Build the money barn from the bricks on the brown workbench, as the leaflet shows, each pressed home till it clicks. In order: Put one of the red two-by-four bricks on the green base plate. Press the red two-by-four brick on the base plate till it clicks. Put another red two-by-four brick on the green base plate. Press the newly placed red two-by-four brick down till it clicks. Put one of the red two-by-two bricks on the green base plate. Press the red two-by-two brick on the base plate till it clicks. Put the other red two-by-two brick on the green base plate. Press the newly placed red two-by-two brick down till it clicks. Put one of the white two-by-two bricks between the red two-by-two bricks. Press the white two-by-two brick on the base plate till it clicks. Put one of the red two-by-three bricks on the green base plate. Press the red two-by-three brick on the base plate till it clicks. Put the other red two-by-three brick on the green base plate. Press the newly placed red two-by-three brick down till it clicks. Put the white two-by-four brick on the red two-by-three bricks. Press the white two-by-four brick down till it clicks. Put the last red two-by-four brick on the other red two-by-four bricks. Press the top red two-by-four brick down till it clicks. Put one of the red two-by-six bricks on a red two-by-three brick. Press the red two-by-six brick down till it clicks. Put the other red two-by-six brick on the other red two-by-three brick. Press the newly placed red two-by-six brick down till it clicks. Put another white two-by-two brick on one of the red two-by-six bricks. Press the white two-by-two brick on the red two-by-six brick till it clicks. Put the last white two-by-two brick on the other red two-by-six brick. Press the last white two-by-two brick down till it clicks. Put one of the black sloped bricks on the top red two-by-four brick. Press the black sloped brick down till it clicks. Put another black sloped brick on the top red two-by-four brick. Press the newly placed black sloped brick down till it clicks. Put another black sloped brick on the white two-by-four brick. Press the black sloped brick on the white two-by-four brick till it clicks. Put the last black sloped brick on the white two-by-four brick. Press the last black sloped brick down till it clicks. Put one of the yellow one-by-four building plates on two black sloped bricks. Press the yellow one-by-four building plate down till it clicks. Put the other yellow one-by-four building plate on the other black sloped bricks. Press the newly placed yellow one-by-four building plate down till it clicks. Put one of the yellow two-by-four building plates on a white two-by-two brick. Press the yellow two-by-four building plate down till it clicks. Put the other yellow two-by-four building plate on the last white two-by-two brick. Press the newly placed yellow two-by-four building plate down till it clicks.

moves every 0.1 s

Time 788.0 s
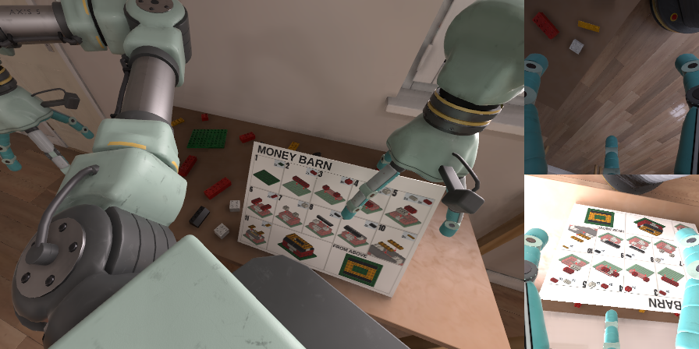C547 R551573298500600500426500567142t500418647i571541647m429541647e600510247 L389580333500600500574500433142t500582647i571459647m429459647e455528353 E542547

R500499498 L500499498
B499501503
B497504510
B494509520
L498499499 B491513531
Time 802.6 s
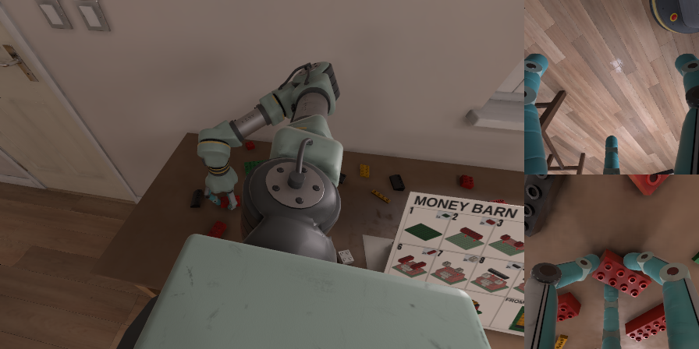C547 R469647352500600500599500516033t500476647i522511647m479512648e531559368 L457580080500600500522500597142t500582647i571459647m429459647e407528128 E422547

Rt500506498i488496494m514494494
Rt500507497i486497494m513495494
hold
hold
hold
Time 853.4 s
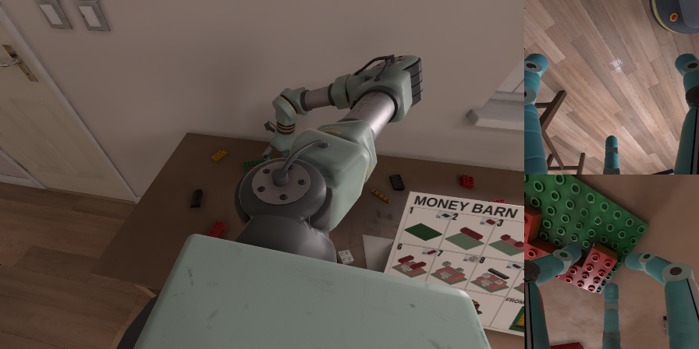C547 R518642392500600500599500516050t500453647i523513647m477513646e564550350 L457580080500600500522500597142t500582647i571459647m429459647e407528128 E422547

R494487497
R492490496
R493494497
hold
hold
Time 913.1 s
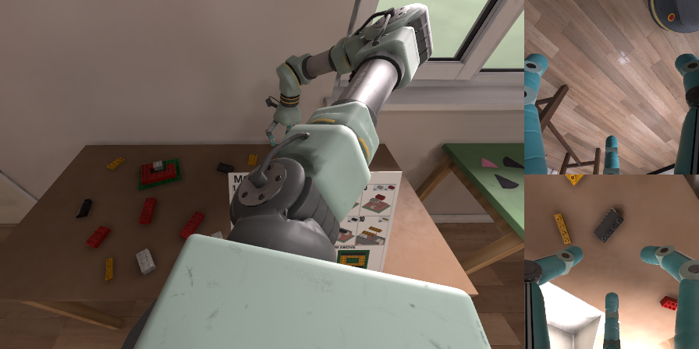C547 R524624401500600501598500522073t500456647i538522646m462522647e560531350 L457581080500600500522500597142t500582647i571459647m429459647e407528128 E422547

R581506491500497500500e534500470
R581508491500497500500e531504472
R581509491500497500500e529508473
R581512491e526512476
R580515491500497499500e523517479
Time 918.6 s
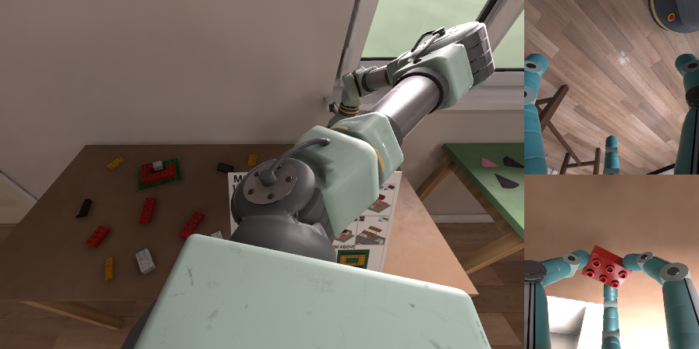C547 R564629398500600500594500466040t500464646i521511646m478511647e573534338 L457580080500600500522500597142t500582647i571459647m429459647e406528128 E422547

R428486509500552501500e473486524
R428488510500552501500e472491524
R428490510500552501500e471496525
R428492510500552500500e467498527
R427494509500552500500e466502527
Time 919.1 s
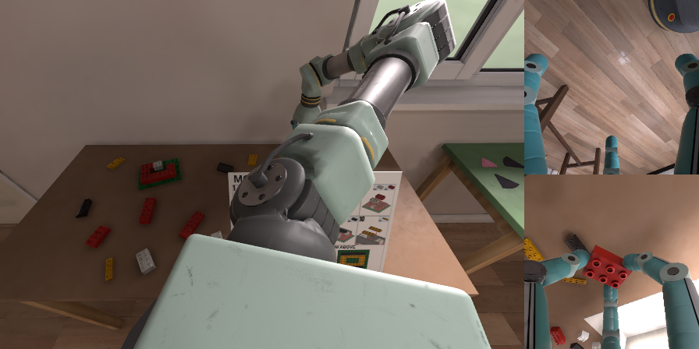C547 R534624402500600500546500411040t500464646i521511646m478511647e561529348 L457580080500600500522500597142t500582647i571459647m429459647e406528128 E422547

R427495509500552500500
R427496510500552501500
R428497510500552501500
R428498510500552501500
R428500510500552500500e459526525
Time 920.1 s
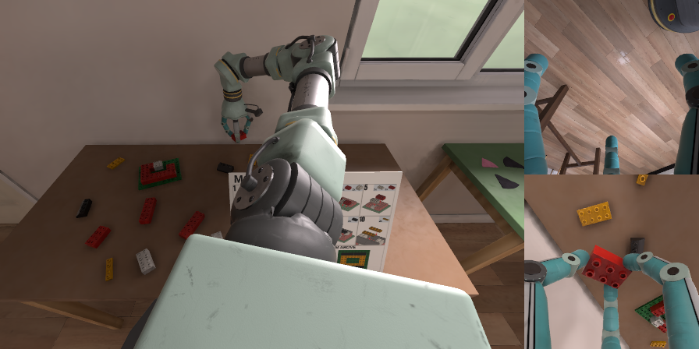C547 R473625412500600500416500445040t500464646i521511646m478511648e526548369 L457580080500600500522500597142t500582647i571459647m429459647e407528128 E422547

R439516508500543501500
R451520506500533500500
R467519503501520500500
R483512501501510500500
hold
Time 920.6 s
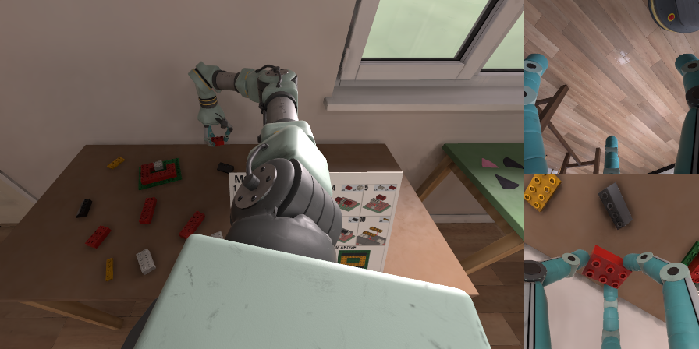C547 R454633414500600500401500487040t500464646i521511646m478511648e509563371 L457580080500600500522500597142t500582647i571459647m429459647e407528127 E422547

hold
hold
hold
B500500501
B504498511
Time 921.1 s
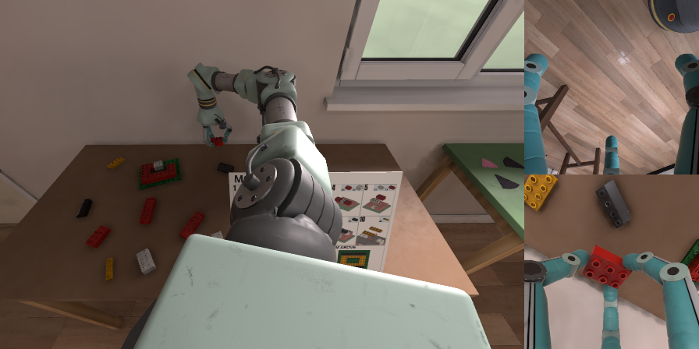C547 R454633415500600500401500488040t500464646i521511646m478511648e509564371 L457580080500600500522500597142t500582647i571459647m429459647e407528127 E422547

B511494528
B519490547
B524487558
B525487561
B522488554
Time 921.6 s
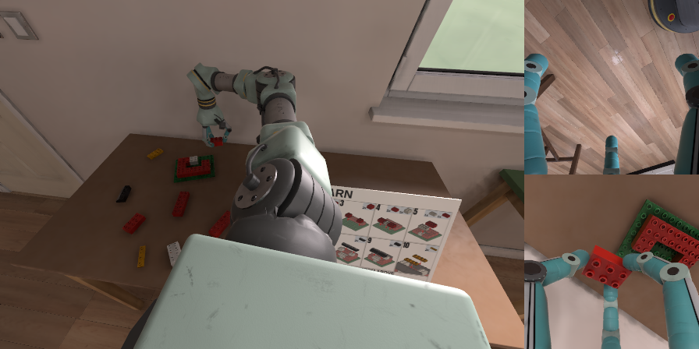C547 R454634414500600500401500488040t500464646i521511646m478511648e512564370 L457580080501600500522500597142t500582647i571459647m429459647e406528128 E422547

B516492539
B508496519
hold
hold
hold
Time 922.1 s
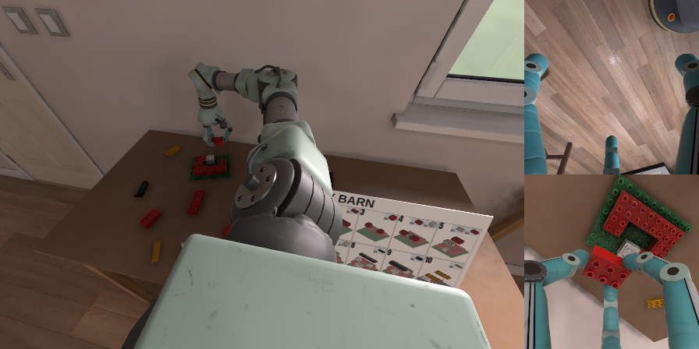C547 R454633415500600500401500488040t500464646i521511646m478511648e509563372 L458581080500600500522500598142t500582647i571459647m429459647e407528127 E422547

hold
hold
hold
hold
hold
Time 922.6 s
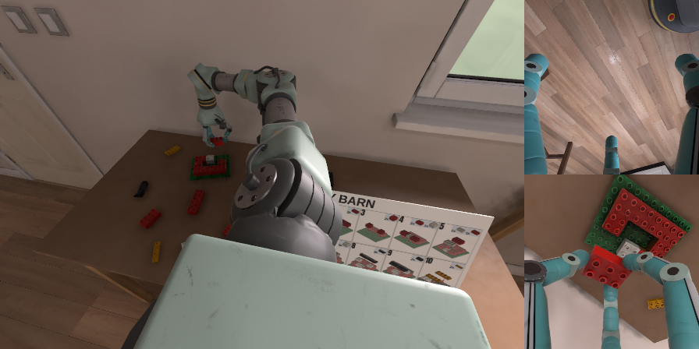C547 R454633414500600500401500488040t500464646i521511646m478511648e509564371 L457580080500600500522500597142t500582647i571459647m429459647e407528127 E422547

R503507499
R502517499
R502529499
R502534499
R502532499
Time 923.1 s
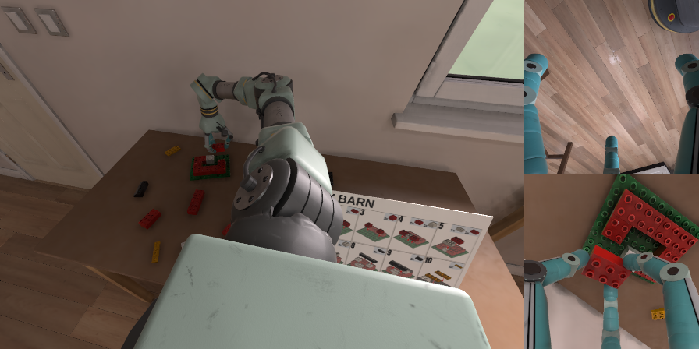C547 R454643414500600500401500488040t500464646i521511646m478511648e507566371 L457580080500600500522500597142t500582647i571459647m429459647e407528127 E422547

R502525500
R502514499
R501506499
hold
hold
hold
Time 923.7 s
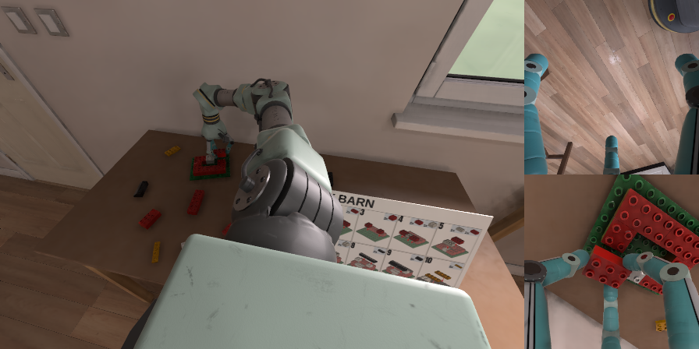C547 R454648415500600500401500488040t500464646i521511646m478511648e506570370 L457580080500600500522500597142t500582647i571459647m429459647e407528127 E422547

hold
hold
R501498499
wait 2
R500499498502500501500
R499502498504500503500
R499507498
R500513498
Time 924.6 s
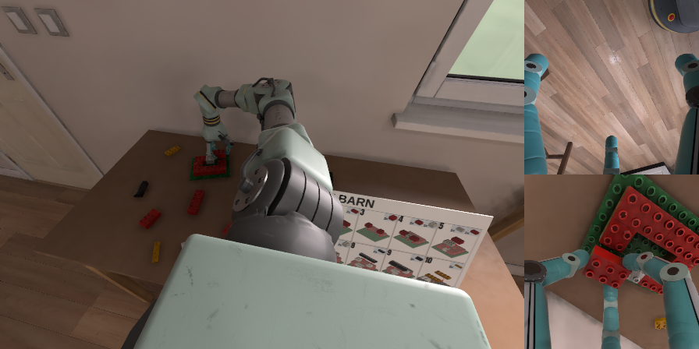C547 R454649414498600503401498488040t500464646i521511646m478511648e508569371 L457580080500600500522500597142t500582647i571459647m429459647e407528127 E422547

R500513498
R500511497
R500506498
R500503498
R501502498
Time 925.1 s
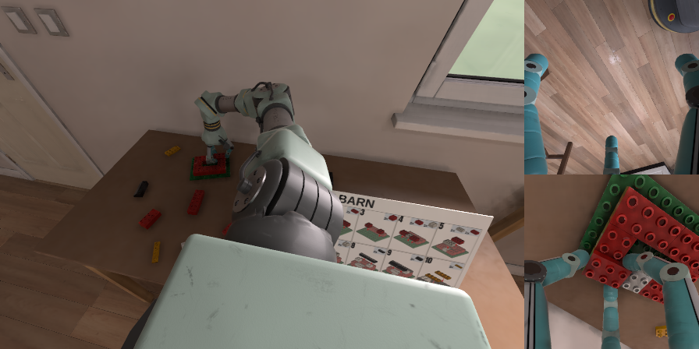C547 R454654414497600504401498488040t500464646i521511646m478511648e507571370 L457580080500600500522500597142t500582647i571459647m429459647e407528127 E422547

R501502498
hold
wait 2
R502499500
R501499500
hold
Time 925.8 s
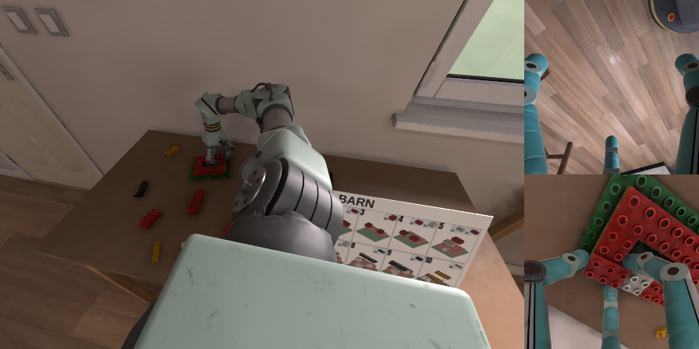C547 R454655414497600504401498488040t500464646i521511646m478511648e507572370 L457580080500600500522500597142t500582647i571459647m429459647e407528127 E422547

R500498500
R500498499
hold
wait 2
Rt500493500i507504500m494504500
Rt500488500i508505499m491505500
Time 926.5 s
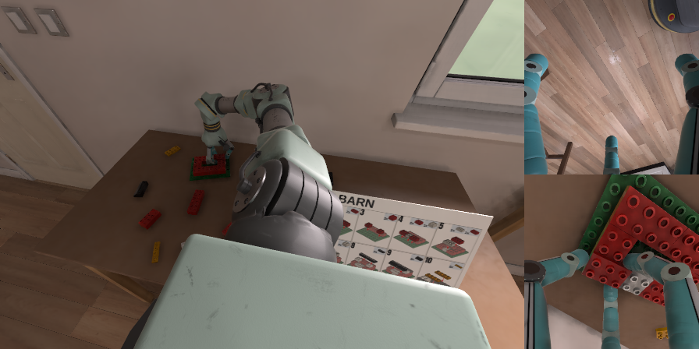C547 R453654414498600504401498488045t500461646i523512646m477512647e507572370 L457580080500600500522500597142t500582647i571459647m429459647e407528127 E422547

Rt500484500
Rt500496500i507504500m493504500
Rt500503501i502502501m499501500
Rt500507501i499500501m502500499
hold
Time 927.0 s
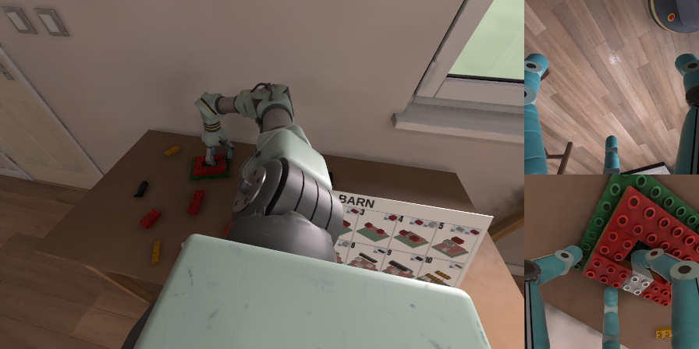C547 R453654414498600504401498488058t500456647i529516646m471516647e507572370 L457580080500600500522500597142t500582647i571459647m429459647e407528127 E422547

hold
Ri499500500
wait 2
R501493499
R502488499
R502483500498500499500
R503482500497500498500
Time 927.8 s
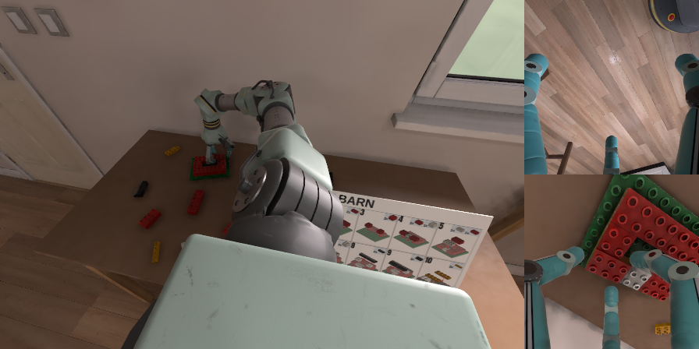C547 R454651414498600503401498488056t500457647i528516646m472516647e508570370 L457580080500600500522500597142t500582647i571459647m429459647e407528127 E422547

R504485501496500498500
R506490500
R506494500
hold
hold
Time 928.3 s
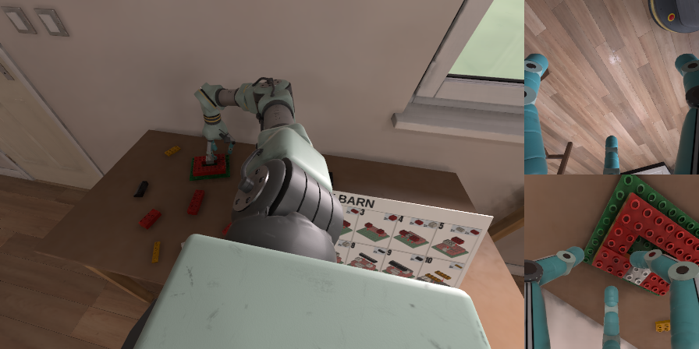C547 R455648414500600500401500488056t500457647i528516646m472516647e507569371 L457580080500600500522500597142t500582647i571459647m429459647e407528127 E422547

hold
hold
Rt500513501i494496502m507497502
Rt500508504
Rt500508504i494496502m507497502
Rt500510502i493496501m507496501
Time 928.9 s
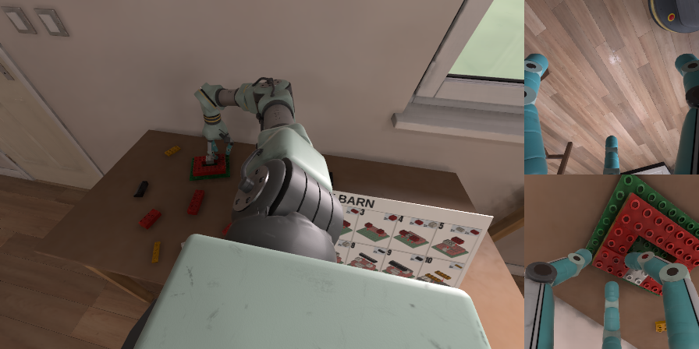C547 R455648414500600500401500488041t500466650i522512649m478513649e507569371 L457580080500600500522500597142t500582647i571459647m429459647e407528127 E422547

Rt500515499i492496500m508495499
Rt500517498i491495499m509494499
Rt500517496i490494497m510494497
Rt500515496i490494497m510494497
Ri492495497
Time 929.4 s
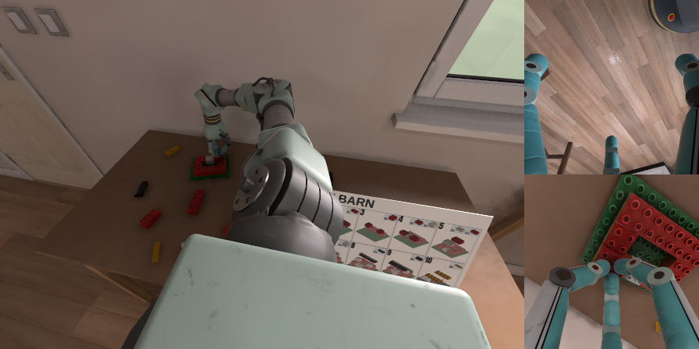C547 R455648414500600500401500488004t500491646i509505646m491505646e507569371 L457580080500600500522500597142t500582647i571459647m429459647e407528127 E422547

hold
hold
Rm502499499
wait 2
R500503500
R500508500
R500513499
R501515499
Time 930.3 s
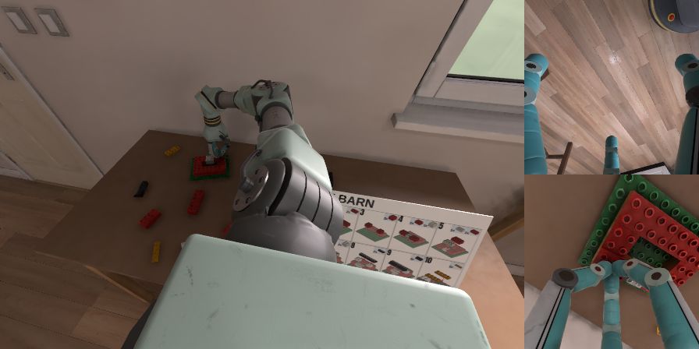C547 R455650414499600500401499488000t500492646i507503646m493504646e506570370 L457580080500600500522500597142t500582647i571459647m429459647e407528128 E422547

R501515499i497499499m503498499
R501518499i495499499m504498499
R501516499i494499499m505498499 L500498502
R502514499i492499500m506498500
R502508499i491500499m508499499
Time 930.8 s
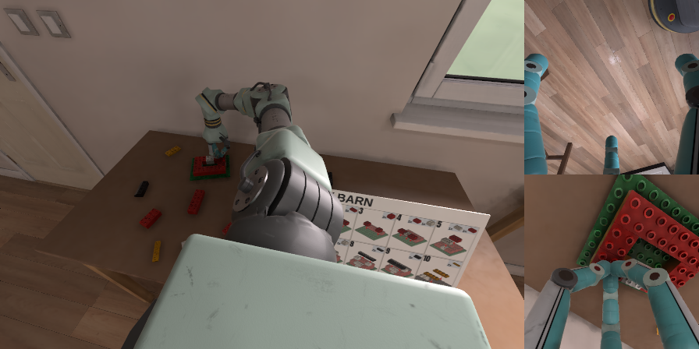C547 R454651416498600501401499488000t500491647i506502646m493502646e505572372 L457581081500600500522500597142t500582647i571459647m429459647e407528129 E422547

R502502500i491501499m509500499
R502502500
R502502499
Ri499500498m500500498
Ri499500498
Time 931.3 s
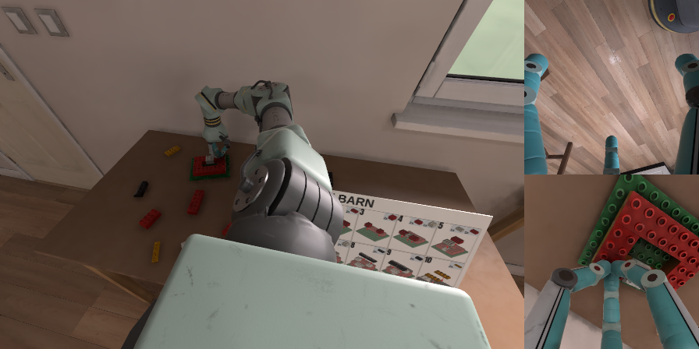C547 R455651414499600500401499488000t500491647i506503647m494503647e506571371 L457580080500600500522500597142t500582647i571459647m429459647e407528128 E422547

hold
hold
R501488496500498500500t500492500i509505501m492505501
R500475489500496500500t500483500i518511501m485509501
R498464470500488500500t500480500i524514500m479513501
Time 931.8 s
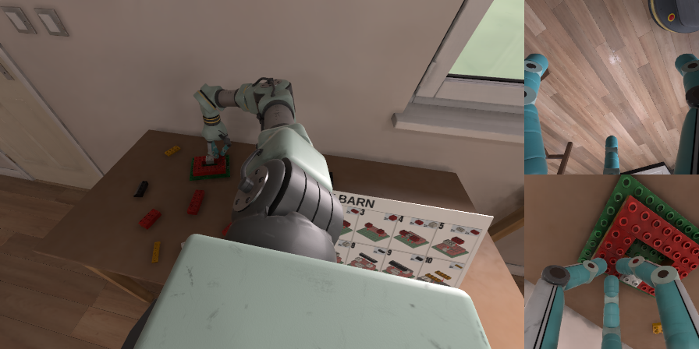C547 R455647412500600500401500485021t500481647i516509646m484509646e508569370 L457580080500600500522500597142t500582647i571459647m429459647e407528127 E422547

R495463449500478500500t500479500i519511500m481511500
R494469430500467500500
R493477421500458500500
R493484417500454500500i501501500
R492490416500452499500
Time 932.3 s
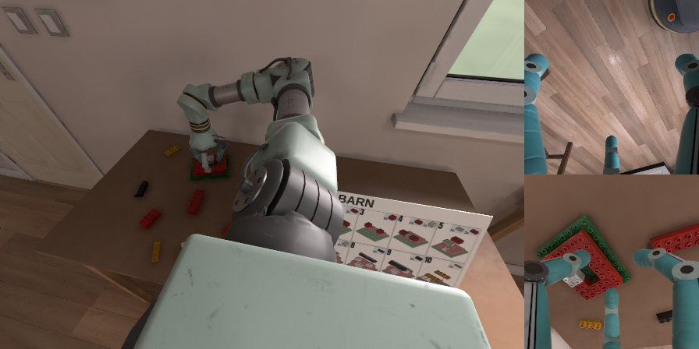C547 R451637384500600501421500439056t500464647i531518646m469518646e517557371 L457580080500600500522500598142t500582647i571459647m429459647e407528128 E422547

R491493415499452499500
R491496415499451500500
R491499416499451500500
R492502416499452500500
R492505416499452500500
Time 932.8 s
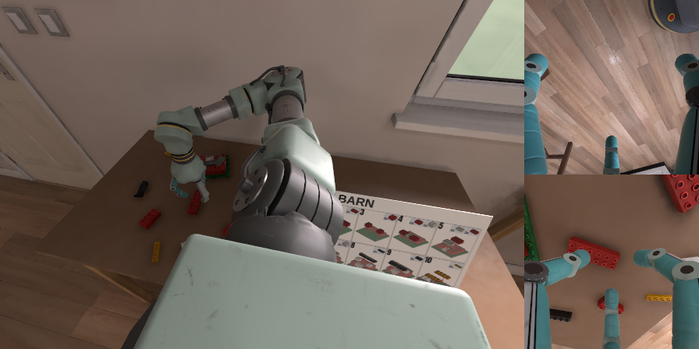C547 R447636349500600501479501402056t500464647i531518646m469518646e514562371 L457580080500600500522500597142t500582647i571459647m429459647e407528128 E422547

R492509418499453500500e458538495
R492514423500453500500e453538493
R493518432500456500500e452536490
R495521448500465500500e462533489
R497522465500475500500
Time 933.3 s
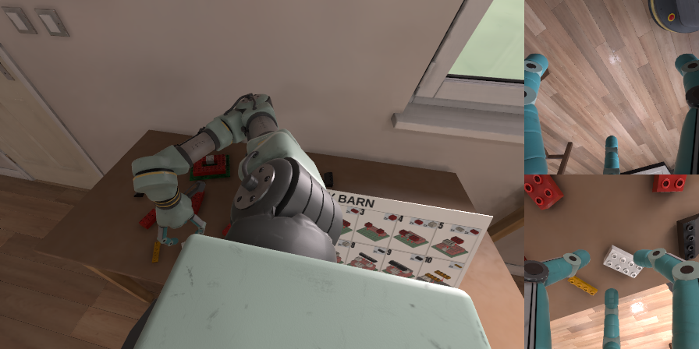C547 R444643321500600501540501408056t500464647i531518646m469518646e496577369 L457581080500600500522500597142t500582647i571459647m429459647e407528128 E422547

R500516482500486500500
R501509492
hold
R501500500
hold
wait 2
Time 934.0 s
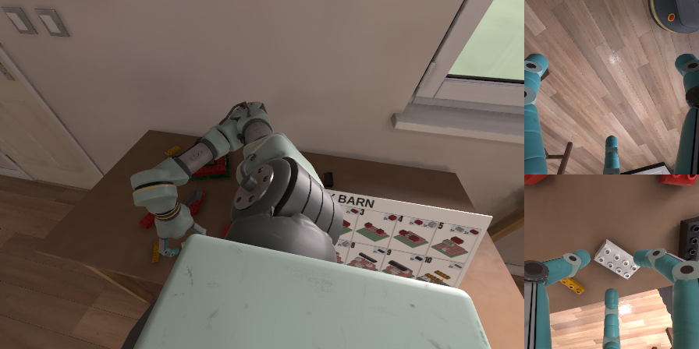C547 R443647318500600500547500412056t500464647i531518646m469518646e493582367 L457581080500600500522500597142t500582647i571459647m429459647e407528128 E422547

hold
R501499502
hold
hold
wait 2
R500504499500505500500
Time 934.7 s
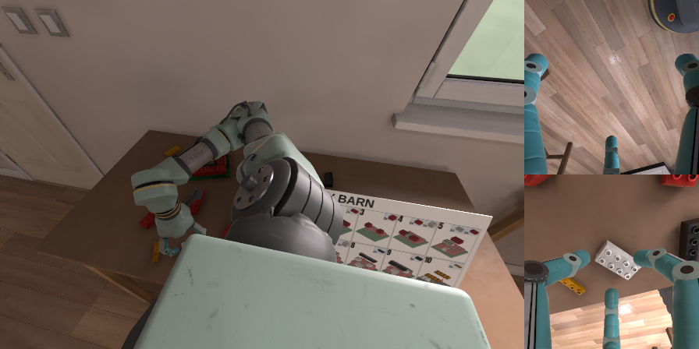C547 R443647318500600500547500412056t500464647i531518646m469518646e493581367 L457581080500600500522500597142t500582647i571459647m429459647e407528128 E422547

R500510498500510500500
R500518497
R501523498499506500500
R501524499
R501520500
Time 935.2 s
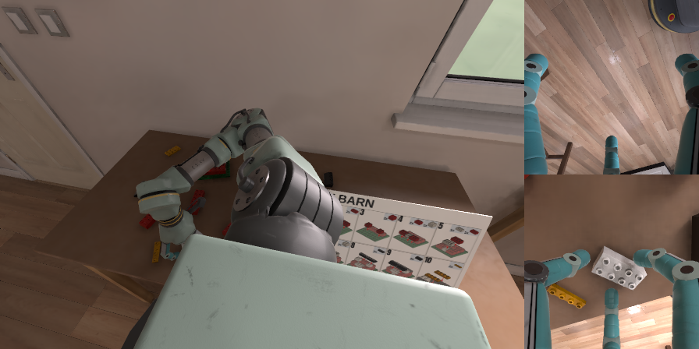C547 R443655317500600500539500408056t500464647i531518646m469518646e493586366 L457581080500600500522500597142t500582647i571459647m429459647e407528128 E422547

R501512500
hold
R501501500
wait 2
Rt500513500i492495501m508496501
hold
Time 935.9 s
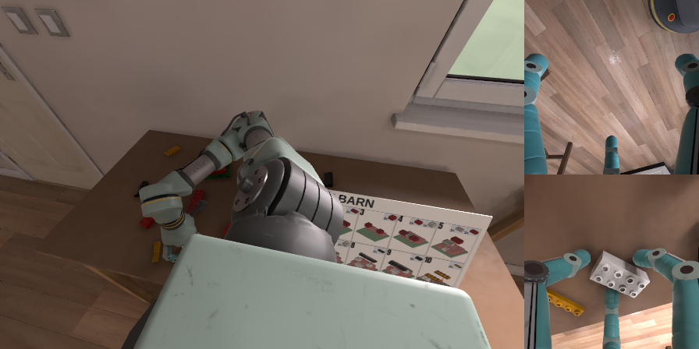C547 R443657317500600500539500408053t500466647i530518647m470517646e494587365 L457581080500600500522500597142t500582647i571459647m429459647e407528128 E422547

Ri492495501m508495501
Ri493496500m507496500
hold
Ri496498499m505497499
Rt500501500i494497498m507496498
Rt500502500i492496496m509495496
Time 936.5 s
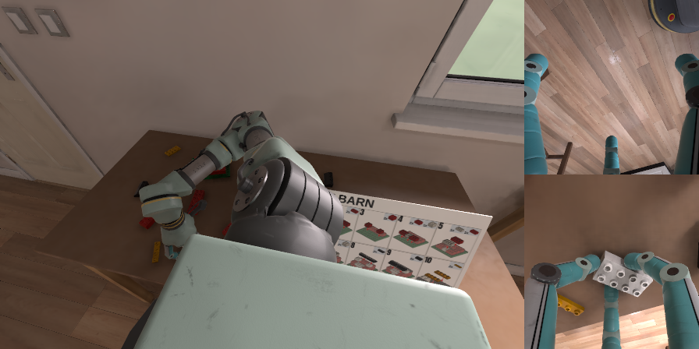C547 R443657317500600500539500408034t500476647i522512648m478512648e494587365 L457581080500600500522500597142t500582647i571459647m429459647e407528128 E422547

Ri490496495m511495495
Rt500504499i489497495m512496495
Rt500505498i488498495m513497494
Rt500506497i486498495m514497494
hold
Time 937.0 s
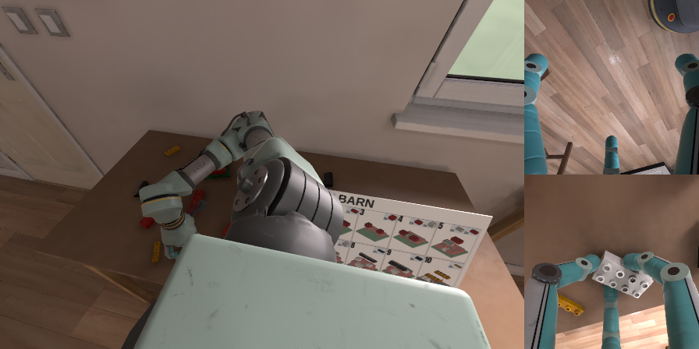C547 R443657317500600500539500408032t500477647i521511646m479511646e494587365 L457581080500600500522500597142t500582647i571459647m429459647e407528128 E422547

hold
R501486500
R501472503
R500457515500497500500
R500453530501494500500
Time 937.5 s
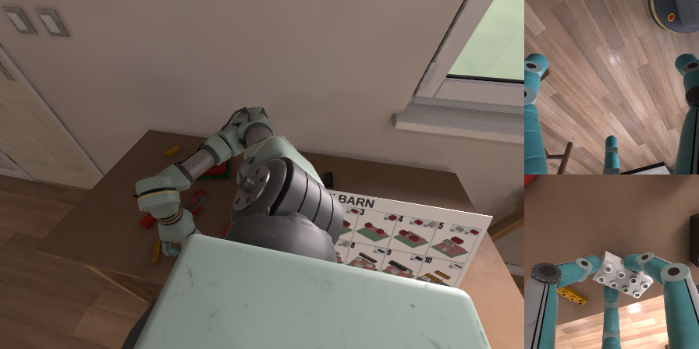C547 R443650318500600500539500408032t500478646i521512646m479512646e494584366 L457581080500600500522500597142t500582647i571459647m429459647e407528128 E422547

R500458550500487500500
R499468564500480500500
R499478574500474500500
R499485578500470500500
R499489579500468500500
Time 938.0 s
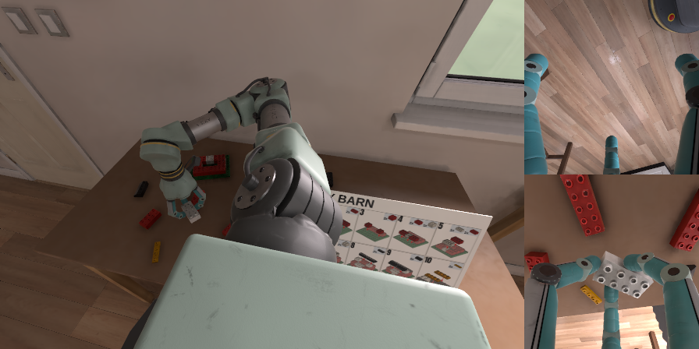C547 R443638343500600500563500422032t500478646i521512646m479512646e506567371 L457581080500600500522500597142t500582647i571459647m429459647e407528128 E422547

R499493579500467500500
R498496579501467501500
R499498579501467501500
R499501579501467501500
R499504579501467500500
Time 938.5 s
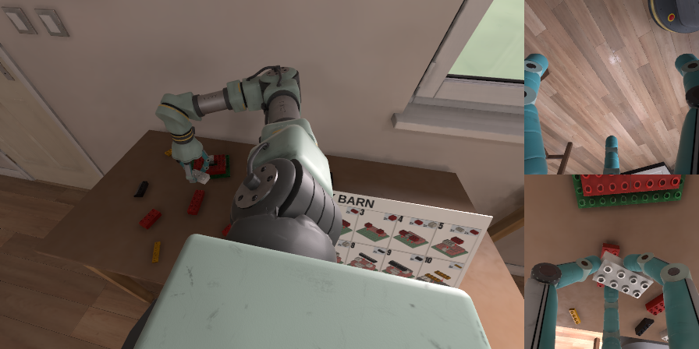C547 R442636376500600500591500459031t500478646i521512646m479512646e511562371 L457581080500600500522500597142t500582647i571459647m429459647e407528128 E422547

R499508578501467500500
R499511576501467500500
R499516568501470500500
R499519557501473500500
R500522539501481500500
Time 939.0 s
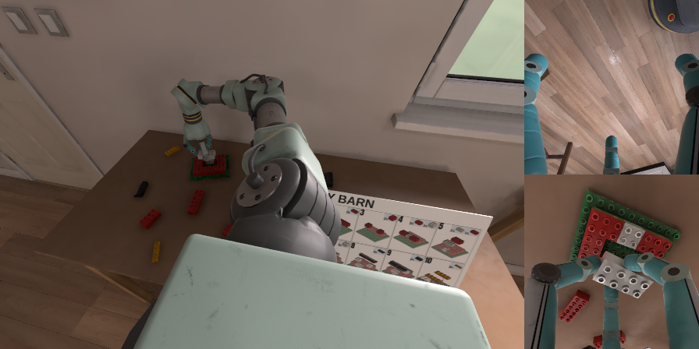C547 R442642406500600499600500502031t500478646i521512646m479512646e501568371 L457581080500600500522500597142t500582647i571459647m429459647e407528127 E422547

R500522523501488500500
R501516509
hold
hold
R500499499
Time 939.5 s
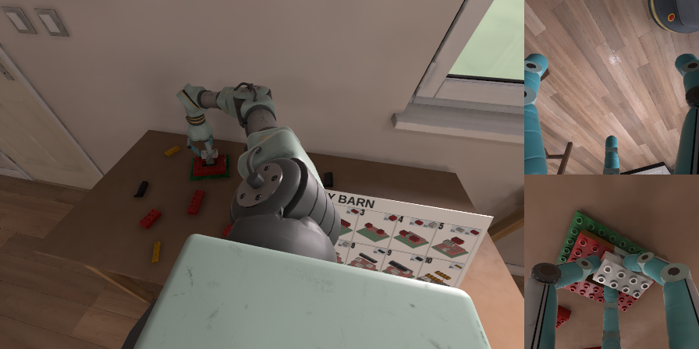C547 R442648412500600500599500512031t500478646i521512646m479512646e495572369 L457581080500600500522500597142t500582647i571459647m429459647e407528127 E422547

hold
hold
hold
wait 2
R501497498
hold
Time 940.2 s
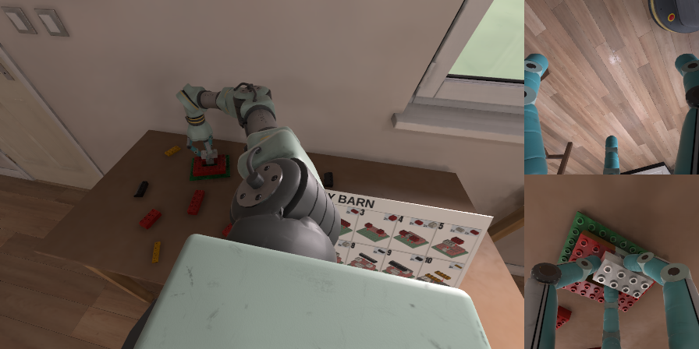C547 R442648412500600500599500512031t500478646i521512646m479512646e495572369 L457581080500600500522500597142t500582647i571459647m429459647e407528127 E422547

hold
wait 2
R499500499
R498501499500501501500
R498503499
R499504500
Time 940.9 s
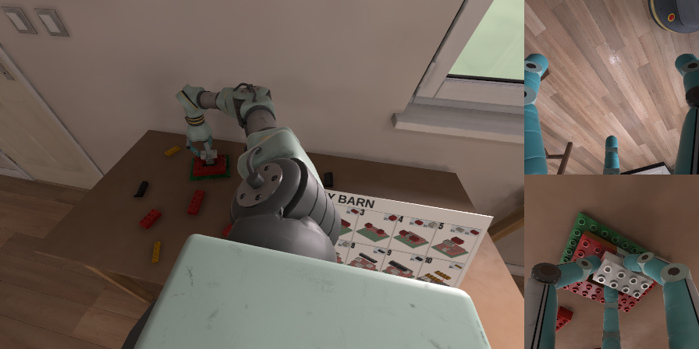C547 R441648412500600500599500511031t500478646i521512646m479512646e495572369 L457581080500600500522500597142t500582647i571459647m429459647e407528127 E422547

R500505500500501500500
R501504500
R501502499
R501500498
hold
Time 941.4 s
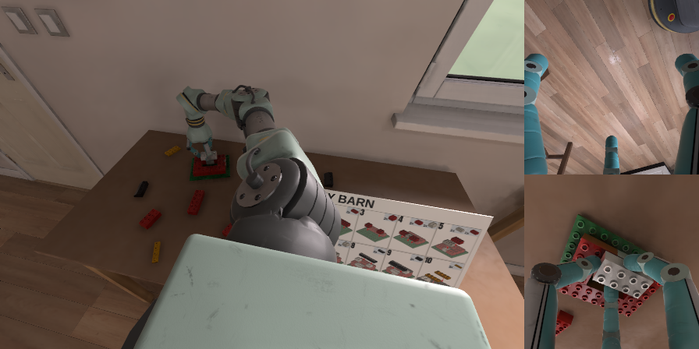C547 R441650412500600500599500510031t500478646i521512646m479512646e494573369 L457581080500600500522500597142t500582647i571459647m429459647e407528127 E422547

R502500499
R502500500
R501500501
R501499500
hold
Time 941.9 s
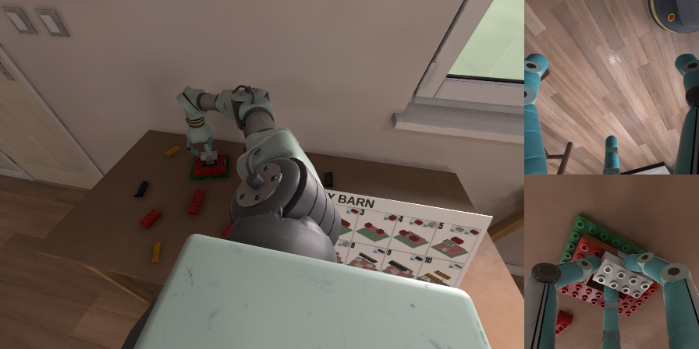C547 R441650413500600500599500510031t500478646i521512646m479512646e493573369 L457581080500600500522500597142t500582647i571459647m429459647e407528128 E422547

hold
R501500499
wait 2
R501499499t500500501i499499500m501500500
R501497499t500500501i499500500
R501493499t500499500i500501500m499500500
R501489500t500498499i501501500m499501500
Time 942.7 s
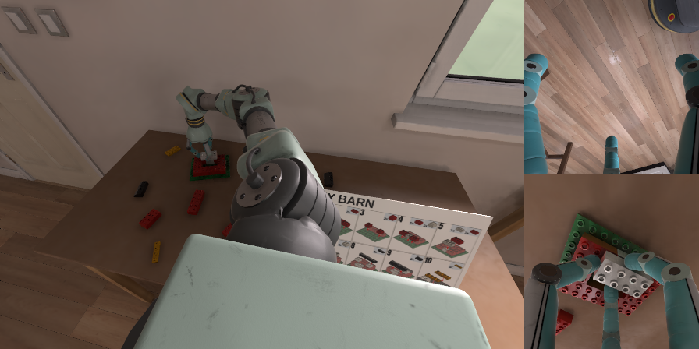C547 R441649412500600500599500511035t500477647i522513647m477512647e494573369 L457581080500600500522500597142t500582647i571459647m429459647e407528127 E422547

R504484500t500497499i502502499m498502499
R507482500t500496500i503502500m497502500
R512484500t500494501i505503500m496503500
R515489500t500495500i504502500
R513494500t500496500
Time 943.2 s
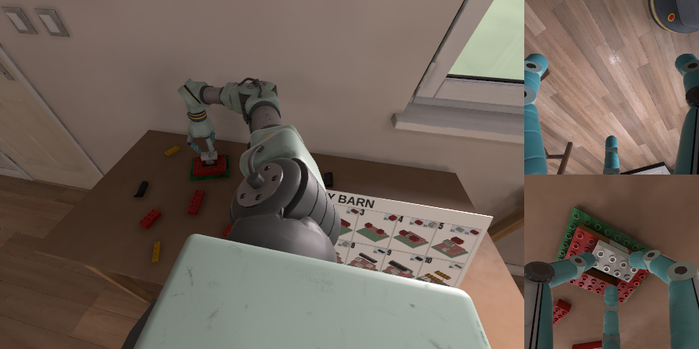C547 R444644413500600500599500511046t500470646i527516647m473515647e498570370 L457581080500600500522500597142t500582647i571459647m429459647e407528127 E422547

hold
hold
hold
Rt500509500i492495500m509495500
Rt500508503i494496502m506497502
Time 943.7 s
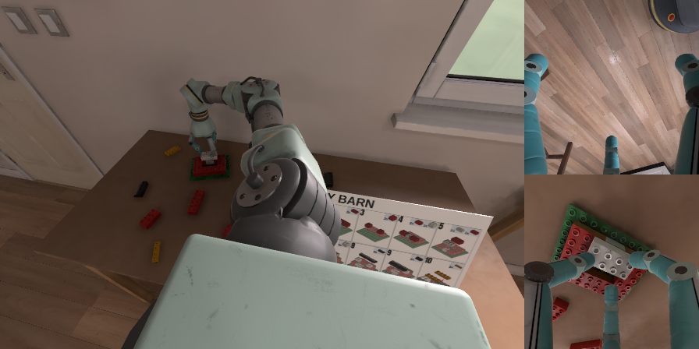C547 R445644413500600500599500510040t500473647i525514647m475514647e500569370 L457581080500600500522500597142t500582647i571459647m429459647e407528127 E422547

R501498500t500508503i494496502m507497502
Rt500510501i493497501m507496501
Rt500514498i492496500m508495500
Rt500515497i491495500m509495499
Ri491495498m510494497
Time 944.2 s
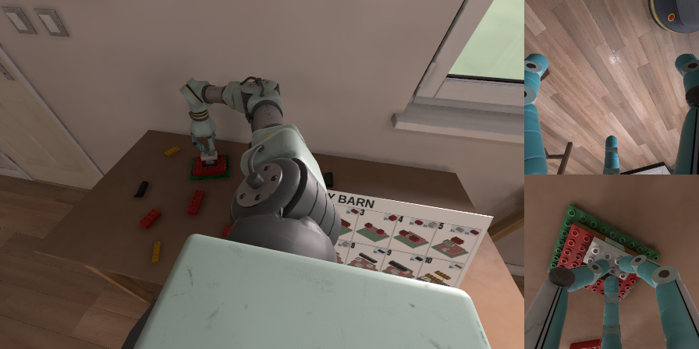C547 R445644413500600500599500510012t500491647i515509648m486508648e500569370 L457581080500600500522500597142t500582647i571459647m429459647e407528127 E422547

Ri490494497m510494497
Rt500502499i492495497
hold
hold
R501502499
R501507499
